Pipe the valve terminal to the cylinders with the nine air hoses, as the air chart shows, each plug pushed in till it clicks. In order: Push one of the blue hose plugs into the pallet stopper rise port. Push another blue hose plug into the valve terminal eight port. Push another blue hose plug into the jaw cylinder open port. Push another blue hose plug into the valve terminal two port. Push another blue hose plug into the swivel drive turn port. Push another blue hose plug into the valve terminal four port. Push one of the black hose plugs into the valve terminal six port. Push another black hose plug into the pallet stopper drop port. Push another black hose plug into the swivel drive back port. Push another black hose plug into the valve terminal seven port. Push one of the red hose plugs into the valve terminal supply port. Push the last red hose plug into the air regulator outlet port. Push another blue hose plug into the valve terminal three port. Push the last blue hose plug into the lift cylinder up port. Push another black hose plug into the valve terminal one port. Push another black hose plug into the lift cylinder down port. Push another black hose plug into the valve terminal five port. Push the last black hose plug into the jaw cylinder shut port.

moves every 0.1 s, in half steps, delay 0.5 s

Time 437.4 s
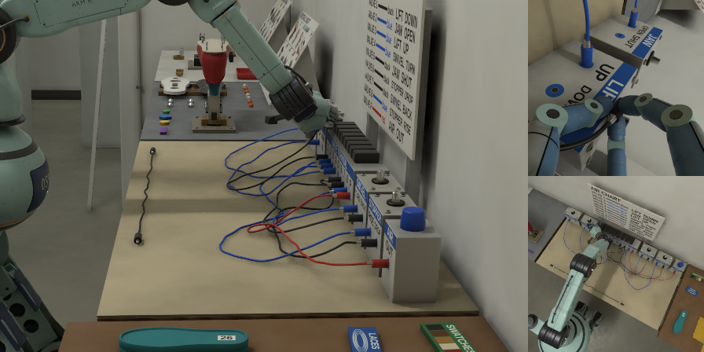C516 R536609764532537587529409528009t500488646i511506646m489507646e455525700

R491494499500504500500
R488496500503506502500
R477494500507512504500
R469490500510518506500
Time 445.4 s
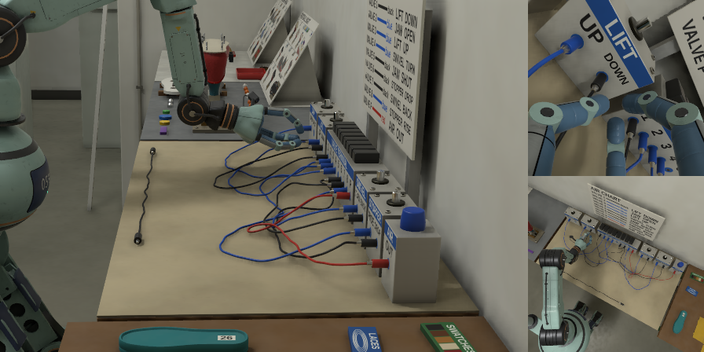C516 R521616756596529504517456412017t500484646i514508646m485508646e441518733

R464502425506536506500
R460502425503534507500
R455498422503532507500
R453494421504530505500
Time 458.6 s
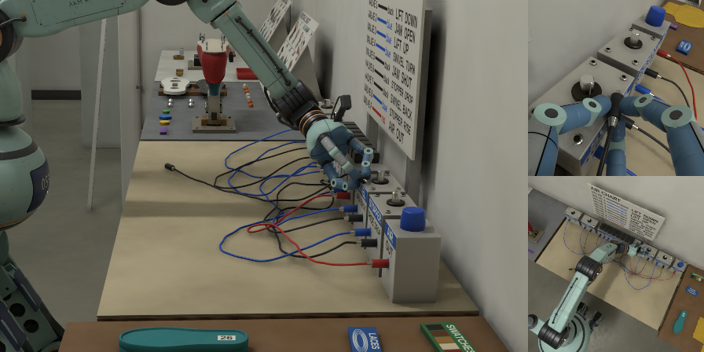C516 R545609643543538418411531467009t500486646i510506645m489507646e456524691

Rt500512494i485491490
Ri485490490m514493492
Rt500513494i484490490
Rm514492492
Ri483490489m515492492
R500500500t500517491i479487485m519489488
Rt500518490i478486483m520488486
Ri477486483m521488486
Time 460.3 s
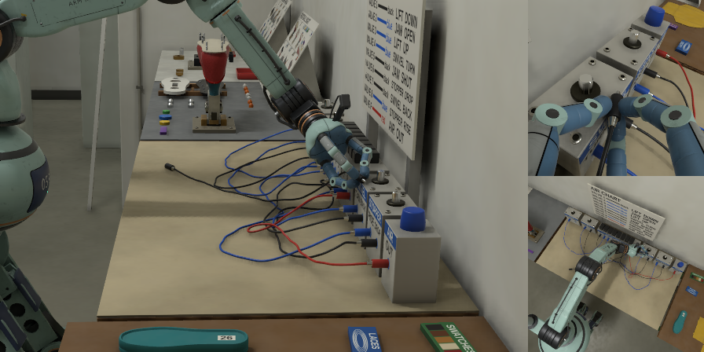C516 R544608643543538418411531467008t500487646i509506645m490507645e455523691

R464498539482470510500
R472500541483472508500
R475504543481472507500
R476504546480470509500
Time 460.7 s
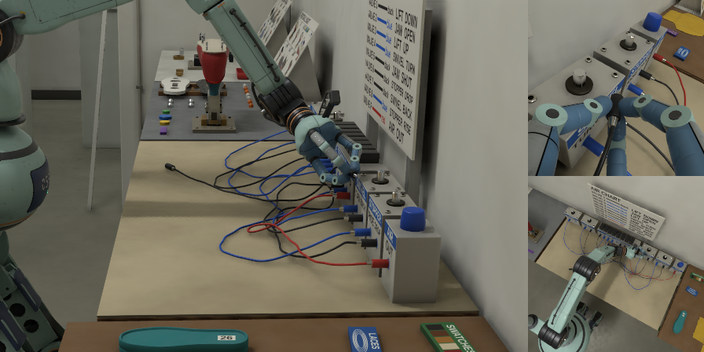C516 R539606644549535420413528459008t500487646i509506645m490507645e453517692

R476506546480470509500
R476506546480470509500
R477510547482470510500
R481510549482470510500t501520488i475483479
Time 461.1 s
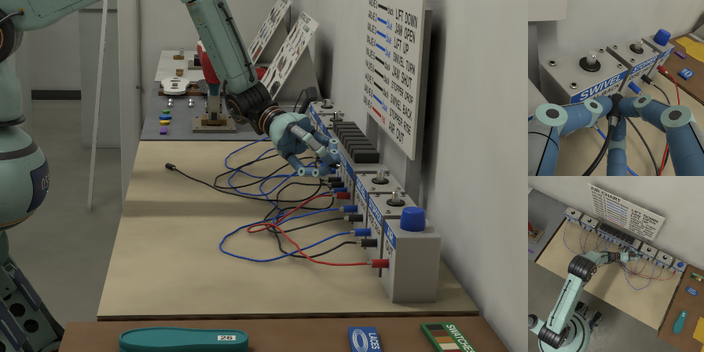C516 R531605654565528429424515437008t500487646i509506645m490507645e450510695

R482510550480468509500
R485512550481468507500
R488512549483470508500
R491512549482470510500
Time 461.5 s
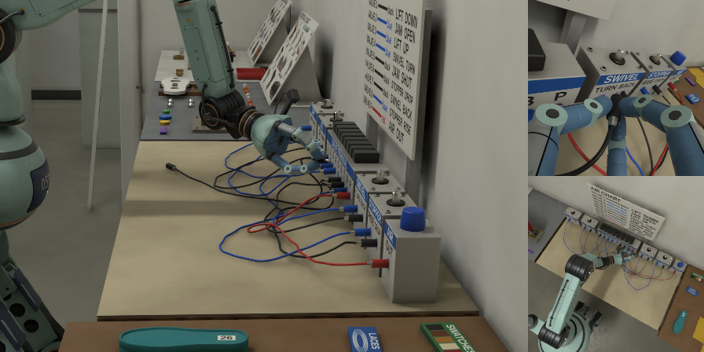C516 R526606663576524440438501422008t500487646i509506645m490507645e449509697

R497512550482470510500
R505516553483470508500t501521488m522487485
R508518555481470507500t501521488
R511520554480468509500t501521488
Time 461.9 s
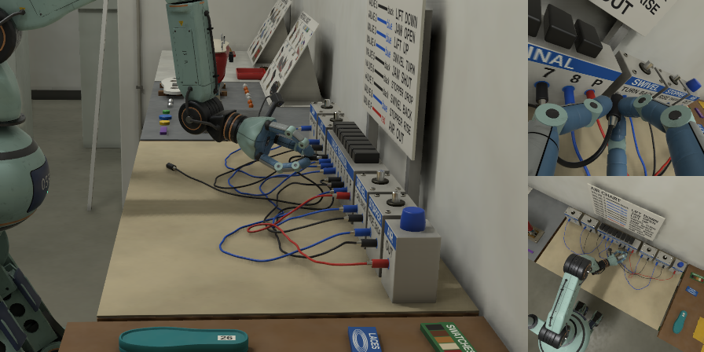C516 R522608676588522458461483409008t500487646i509506645m490507645e449510699

R513530551482470510500t501520488
R518542547486472508500t501521488
R523548538487476506500t501521488m521487485
R530542524489480507500t501521488
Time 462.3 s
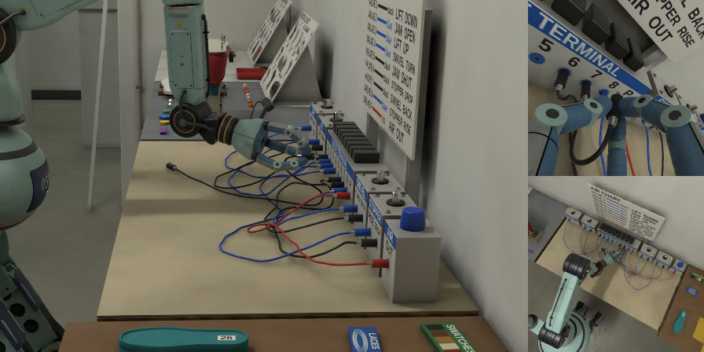C516 R522612688594524475484468407008t500487646i509506645m490507645e450511700

R529530511491484506500t501521487i475483478
R523516505493490503500i476486482m524485481
R513508501497494501500
hold
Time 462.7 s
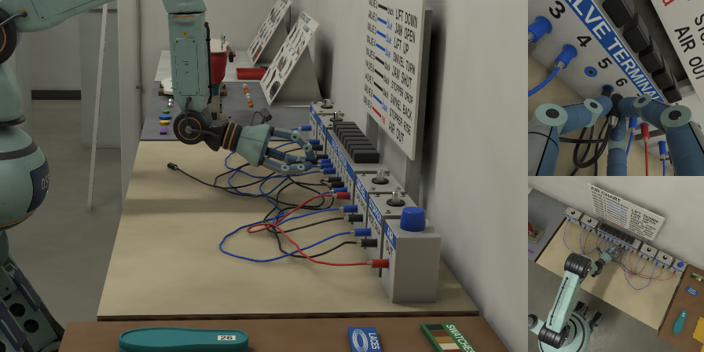C516 R525618699596527491503457410007t500487646i509506645m490507646e451515701

R503500499
hold
hold
hold
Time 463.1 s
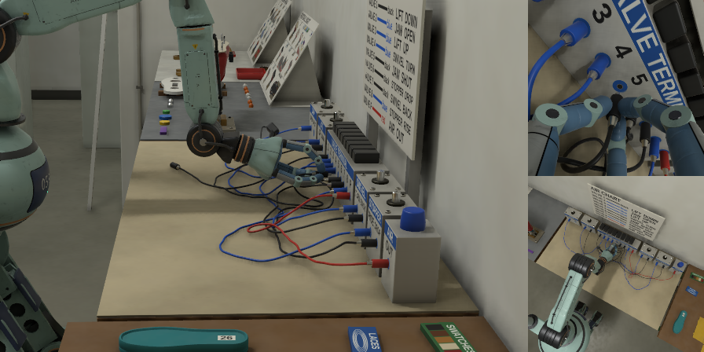C516 R532625703595530500516450415007t500487646i509506645m490507645e454521699

hold
hold
R502500501501502498500
R503500502500508496500
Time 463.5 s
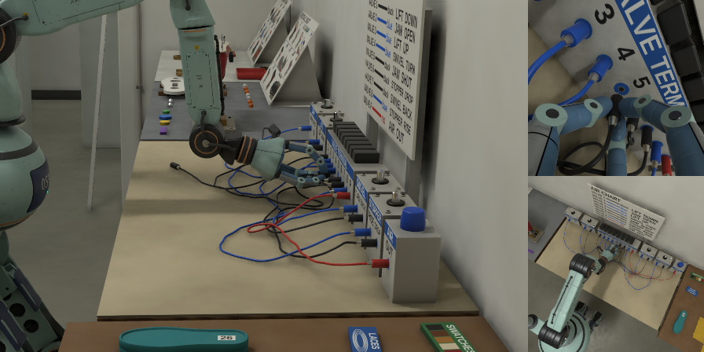C516 R532625703595530501516451415007t500487646i509506645m491507645e454521699

R505502503500512493500
R507504504500510493500
R508502503500508496500
R507500500
R506500502
R506500502
R507500500
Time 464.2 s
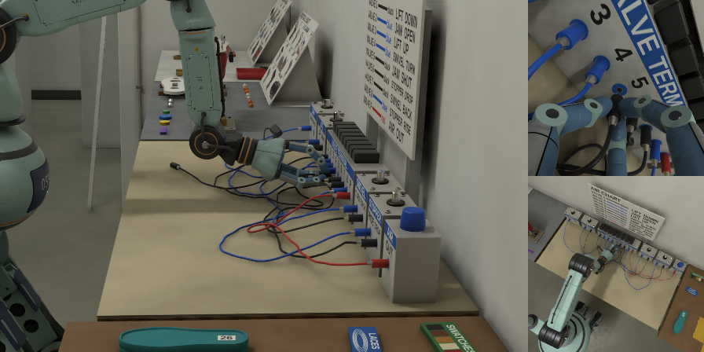C516 R533625703596527495510450414007t500487646i509506645m491507645e454524702

R509500501
R509500501
R510500499
hold
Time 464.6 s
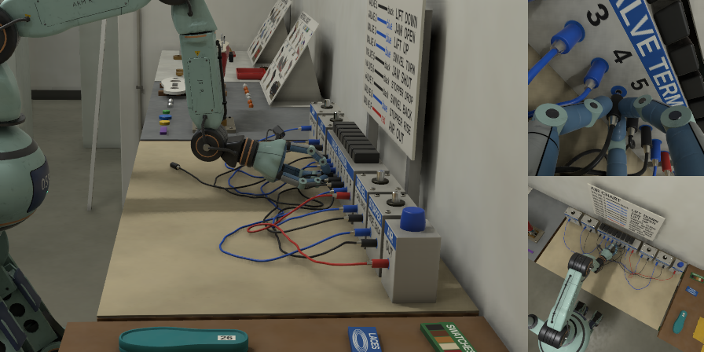C516 R534625703596525493507451413007t500487646i509506645m491507645e454525703

hold
hold
R509500501
R511500502
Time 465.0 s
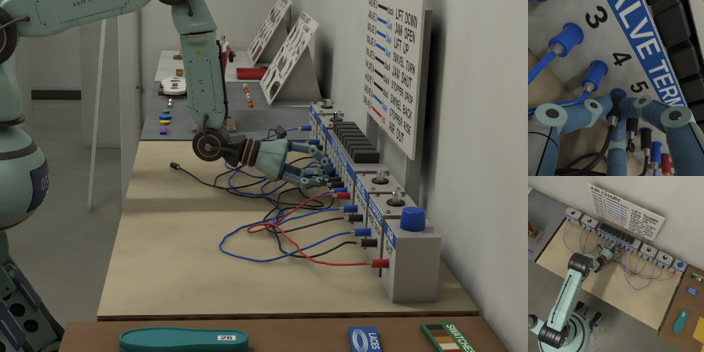C516 R535625703596525493507451413007t500487646i509506645m491507645e455525703

R512502500
R513502501
R513502501
R515502502
hold
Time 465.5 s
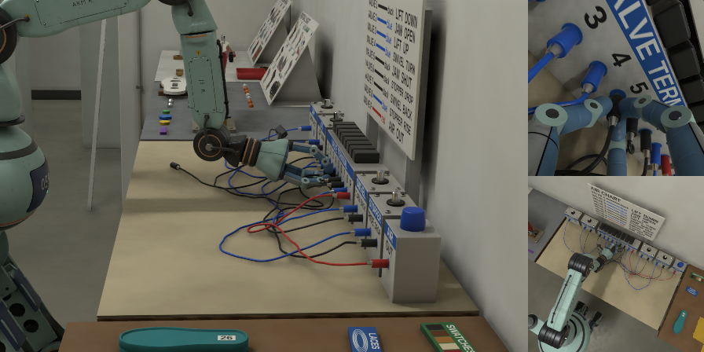C516 R535625703596526493507451413007t500487646i509506645m491507645e455525702

R513502501
hold
hold
R514502500
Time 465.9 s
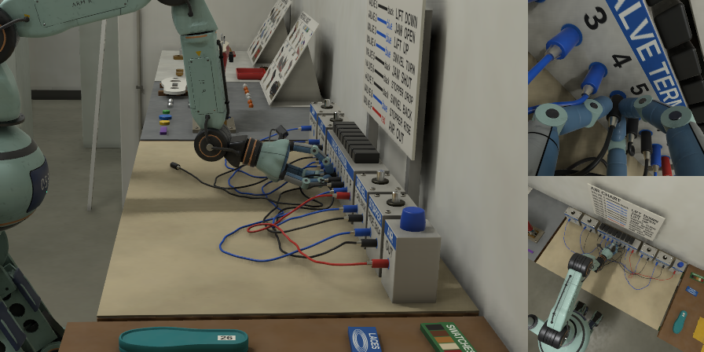C516 R536625703596526493507451413007t500487645i509507645m490507645e455525703

R516502501
R516500501
hold
R514500500
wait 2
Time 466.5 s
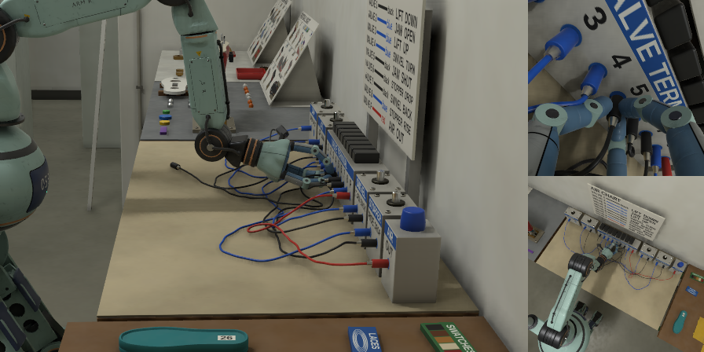C516 R536625703596525493507451413007t500487645i509507645m490507645e455525703

R509500501
R504502500
R502502501
R498502499
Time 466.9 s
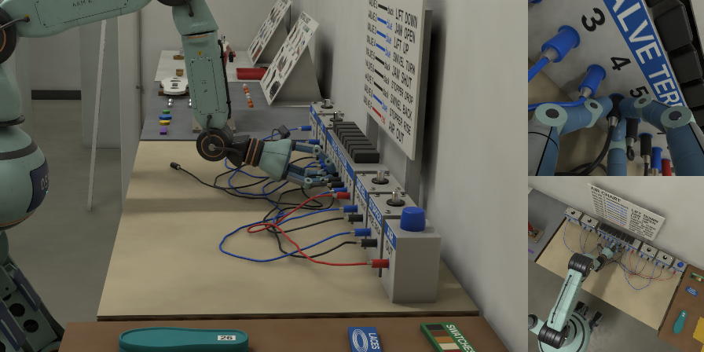C516 R537625703596526493507451413007t500487645i509506645m490507645e455525702

R496502500
R496502500
hold
R496502500500500500500
hold
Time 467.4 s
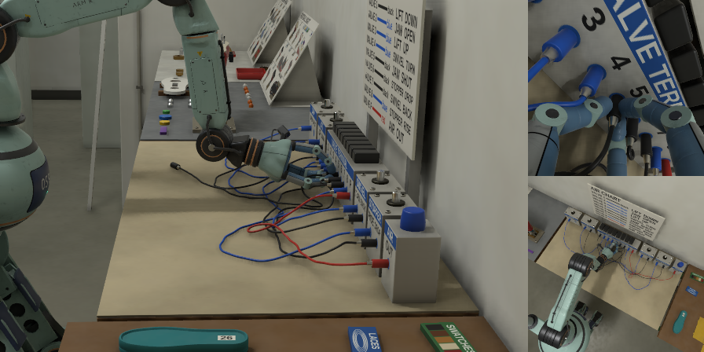C516 R536625703596525493507451413007t500487646i509506645m491507645e455525702

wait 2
R497500501t500518490i479486484m521486484
R497498501t500509495i489492492m511492492
R489498498t500498500i502500500m498500500
R478496498t500495501i507503502m494503502
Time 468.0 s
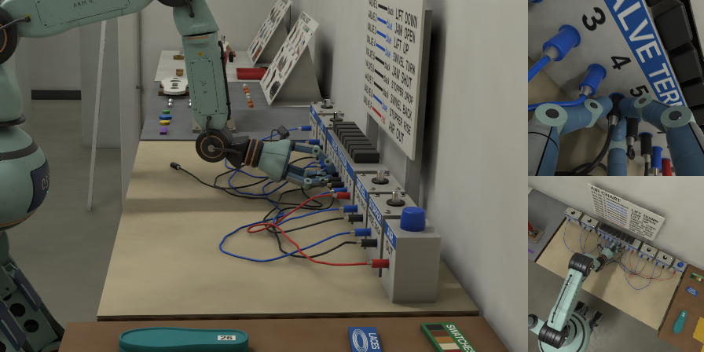C516 R536625703597525493507451413007t500487646i509506645m491507645e455526702

R458492499t500495500i507504501m493503501
R447484502498498499500t500496500i507504501m493503501
R457468508497486501500t500498500i503501500m497501500
R475454513496472502500t500500501i500500501
R489448510495466504500t500501500i499499500
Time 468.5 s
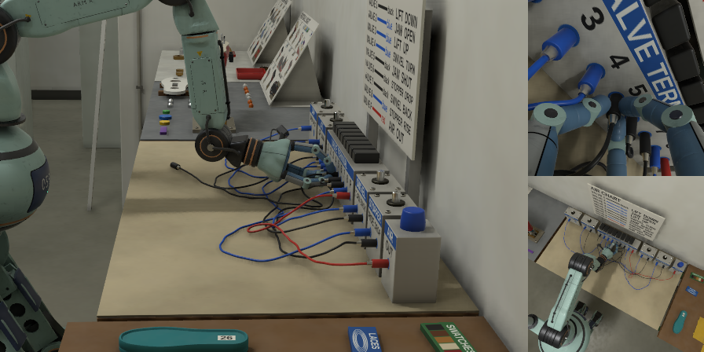C516 R534625703597525493507451413012t500484646i512507646m489507646e454525702

R493452507495464504500i499500500
R493460507493464503500
R495468508493462503500
R491480511495462504500
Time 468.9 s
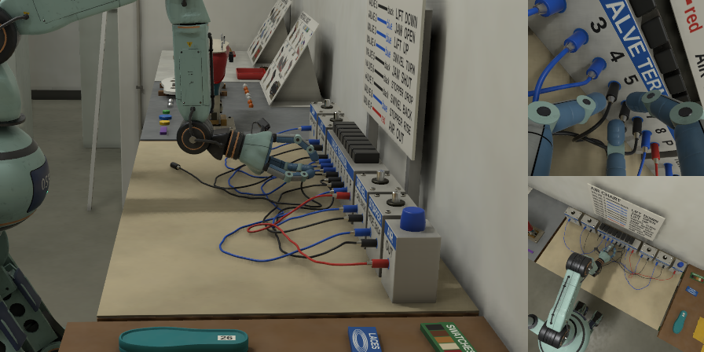C516 R525618705597526503516449416023t500481647i517510647m483510647e452516700

R486490515495462504500
R480496516493464503500
R477500518493464503500
R471502520494464506500
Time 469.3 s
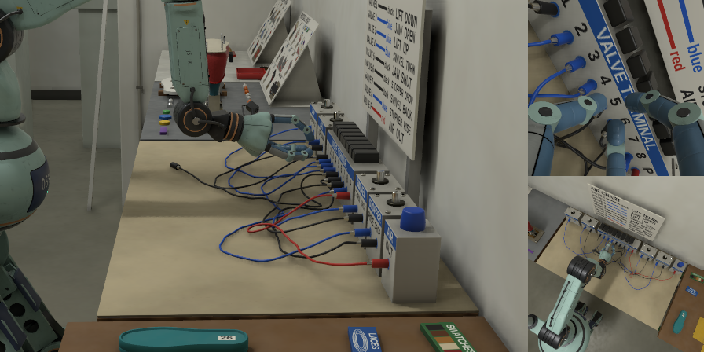C516 R524610707593529524536446424022t500482646i516509647m483510647e449508693

R467502522495464504500
R463500524495464504500
R461500528495462504500
R457502527493462503500
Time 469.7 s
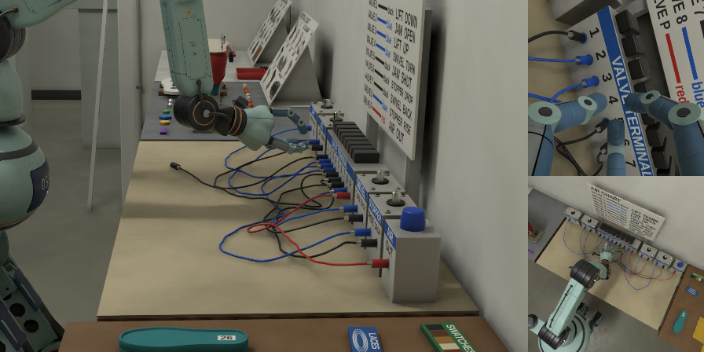C516 R520608711583532546556444439022t500482646i516510647m483510647e447504685

R455506526492462505500
R454504528494464506500
R451500528495464504500
R450502530495462504500
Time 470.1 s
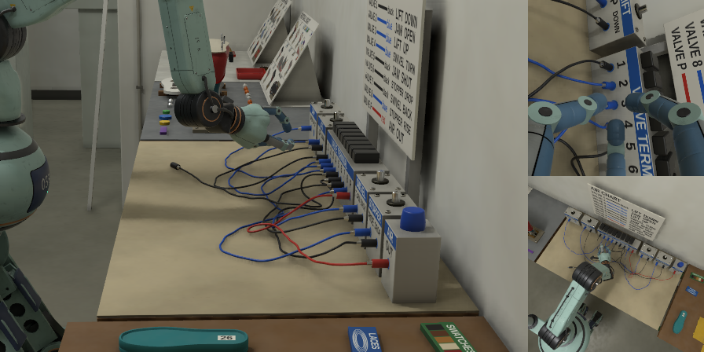C516 R510609718564537567573444461022t500482646i516510647m483510647e445502680

R449504532493462503500
R447506535493464503500
R446506537495464504500
R448504534494464506500
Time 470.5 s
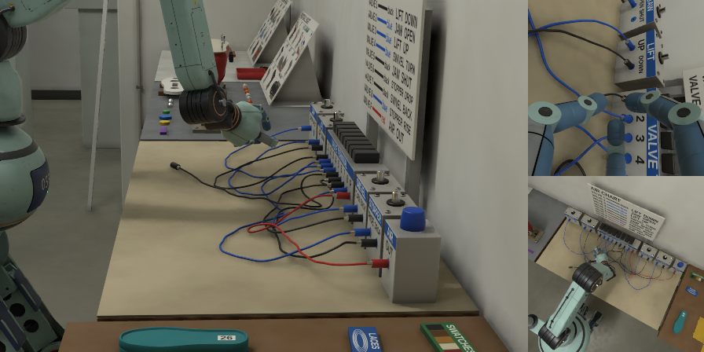C516 R499609725543542580582445484022t500482646i516510647m483510647e444501680

R449504532494464506500
R448506534493464503500
R446508532493464503500
R445506534495464504500
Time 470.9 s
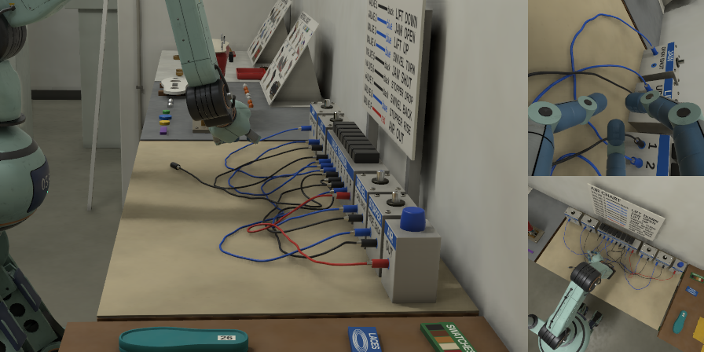C516 R487611733519547586584447510022t500482646i516510647m483510647e444500682

R447506535495464504500
R446508537495464504500
R446516537495464504500
R450540535495466504500
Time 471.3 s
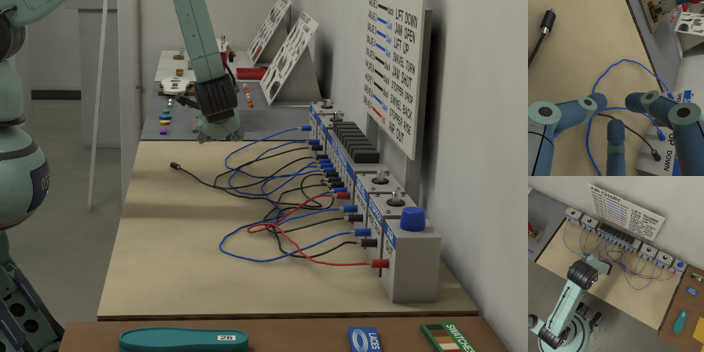C516 R475612740495551586580451535022t500482646i516510647m483510647e444500687

R453562530493470503500
R462566523495476504500
R470558517496482502500
R483540513497488501500
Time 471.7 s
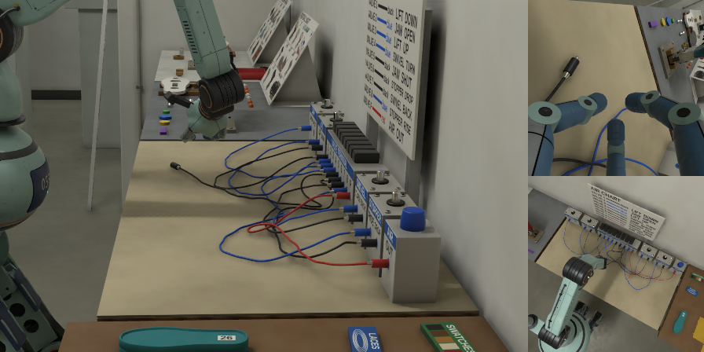C516 R462614748471554579569454557022t500482646i516510647m483510647e445501694

R490522508498492499500
R495510504500496500500
hold
hold
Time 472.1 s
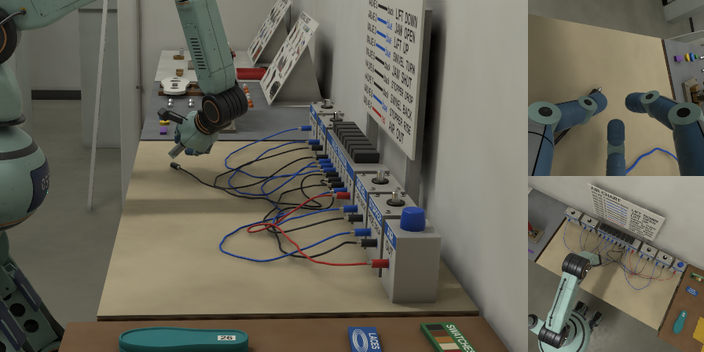C516 R453628753455556570558458570022t500482646i516510647m483510647e450512702

hold
R501502498
R501504498
R503506499500498500500
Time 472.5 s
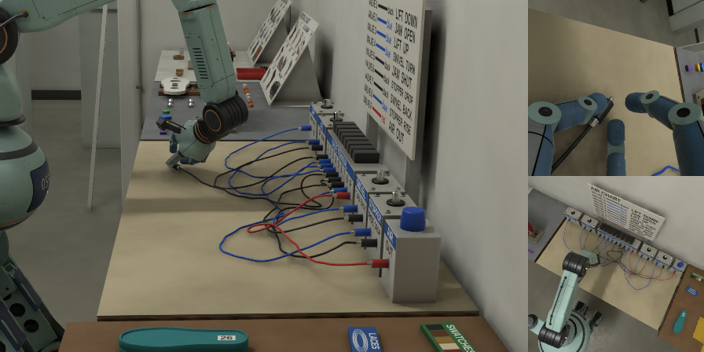C516 R451631754452556568555459573022t500482646i516510647m483510647e451515704

R503506499
R501506498
R501506498
R500506500
R500506500
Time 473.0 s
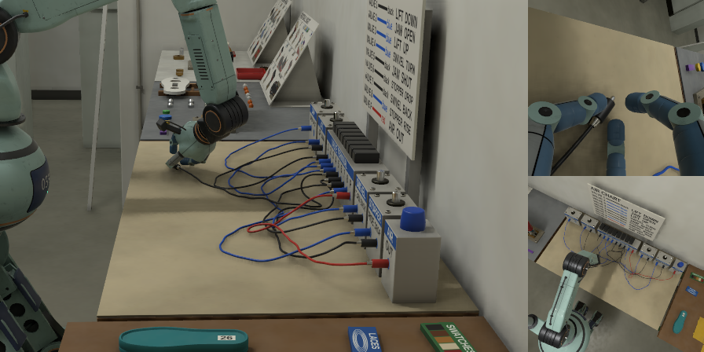C516 R451631754452556568555459573022t500482646i516510647m483510647e451516704

R500504500
hold
hold
R500502500i499499500m501499500
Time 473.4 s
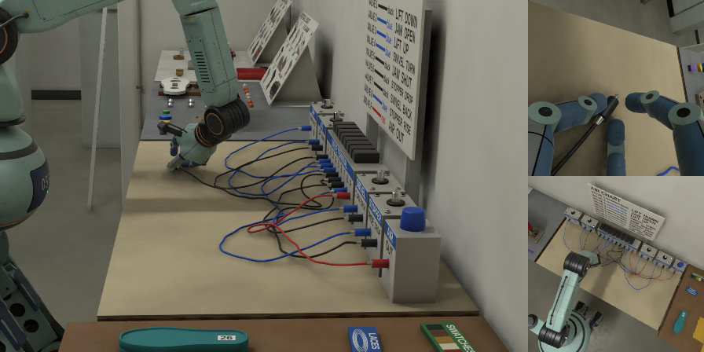C516 R452633754452556567554459573022t500482646i516510647m483510647e452517704

R500504500t500504499i495497498m505497498
Rt500504500i496497500m504498500
Rt500504500i496498500m504498500
Rt500499500i501500500m499500500
Rt500502499i497498498m504497498
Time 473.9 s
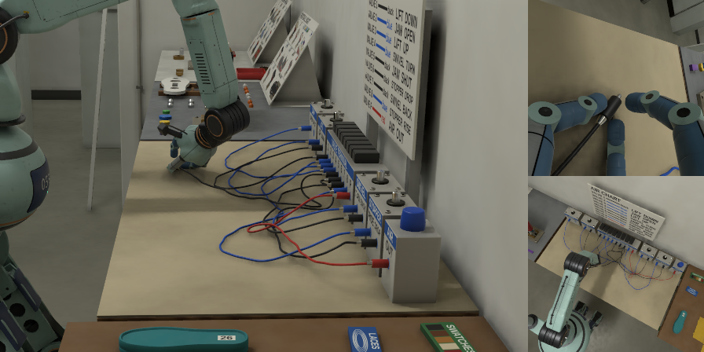C516 R452633754452556567554459573022t500482646i516510647m483510647e452518704

Rt500502498i497498497m504496497
Rt500504498i496498498m505496497
Rt500503499m503497498
Rt500502500i500500501m502498500
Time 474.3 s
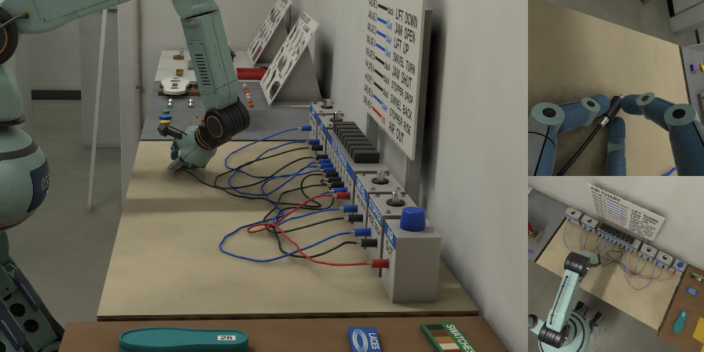C516 R452634754452556567554459573014t500485646i512507646m486509647e452518704

hold
R500492500t500502499m501497499
R500482500t500503499m503496498
R497468501501500498500
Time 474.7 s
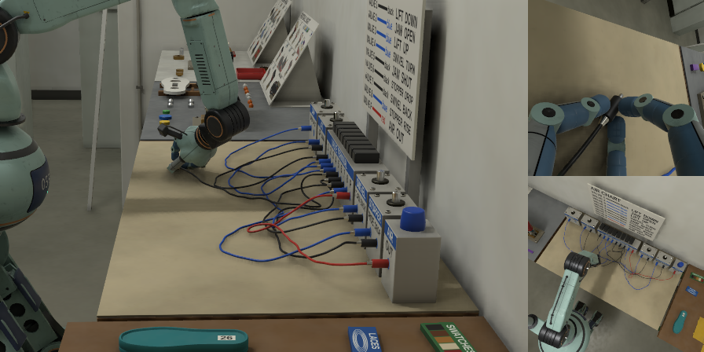C516 R452634754452556567554459573011t500485646i509505644m488508645e452518704

R502456501500502496500
R517444503505508489500
R532436506509514482500
R541442507509516478500
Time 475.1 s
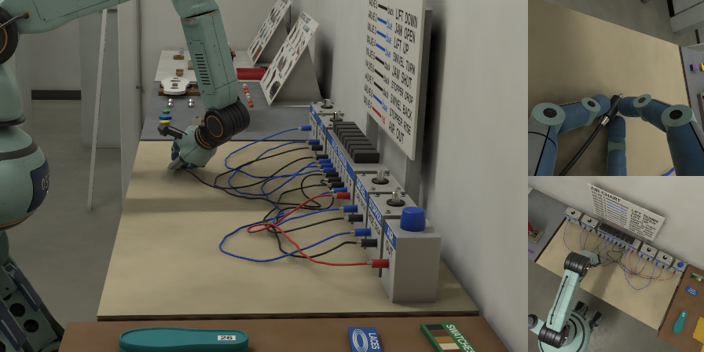C516 R452633754452556567554459573011t500485646i510506645m487508646e451516704

R547448508510516476500
R554454512509514478500
R560462514509512482500
R566464511507512485500
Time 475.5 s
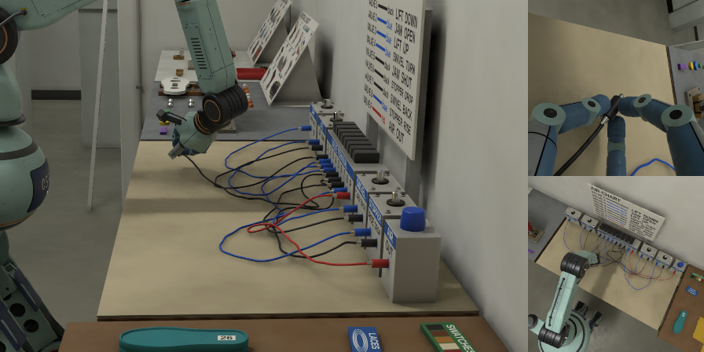C516 R454622754458557571555453570011t500485646i510506645m487508646e446505701

R571466507506512487500
R571470507506510487500
R571476507506508487500
R572480510506510487500
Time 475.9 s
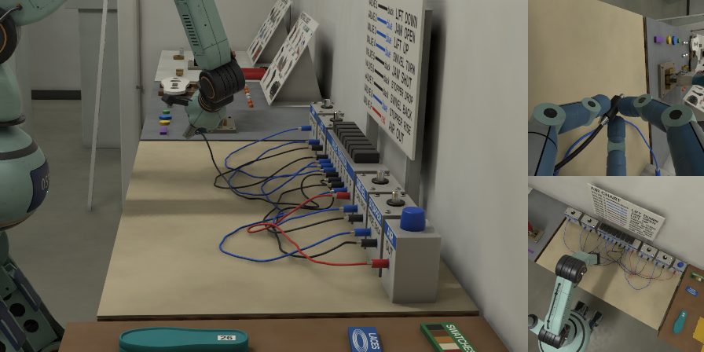C516 R466611757477558578553440560011t500485646i510506645m487508646e441498699

R572484513507510485500
R575486512507510485500
R578492511505512484500
R578496511506514483500
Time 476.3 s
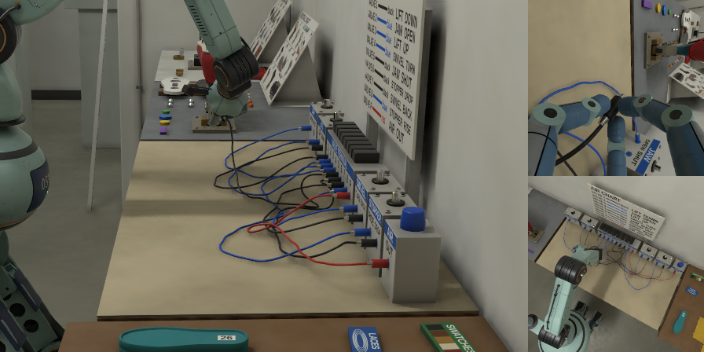C516 R482604759488556582550432553011t500485646i510506645m487508646e441497698

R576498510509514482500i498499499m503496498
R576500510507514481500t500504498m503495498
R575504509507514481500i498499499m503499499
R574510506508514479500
